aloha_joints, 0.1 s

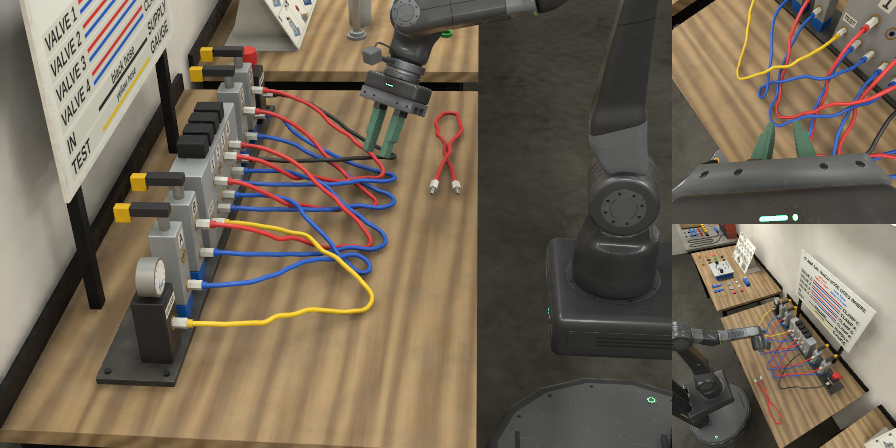R joints 4 9 94 30 63 -69, 475 13 165, 30 42 -86, 82 -58 0, 26. Torso joints 324. Base. Camera 302 1563 1025, 13 -83 -54, -99 -13 -5
[0.070, 0.162, 1.633, 0.518, 1.103, -1.209, 0.24, 0.324, 0.000, 0.000, 0.000]

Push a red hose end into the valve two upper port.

[0.224, 0.169, 1.627, 0.541, 1.240, -1.446, 0.24, 0.324, 0.000, 0.000, 0.000]
